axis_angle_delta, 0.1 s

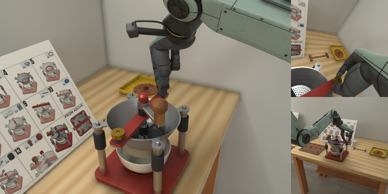R 706 -25 189, 0 0 -100, 71 -70 0, 10, tips 21 36 149, 21 75 150, 8 54 76, -14 51 67. Base. Camera 386 444 482, 54 -68 -50, -79 -61 -2

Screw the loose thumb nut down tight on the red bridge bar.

position: -0.1 -0.1 0.0; rotation: -0.01 0.01 -1.00 18.1; gripper: 0.0; thumb: 0.0 1.5 -0.4; index: 0.2 -1.6 -0.5; middle: 0.0 -0.1 0.0; ring: 0.0 0.0 0.0
base: 0.0 0.0 0.0
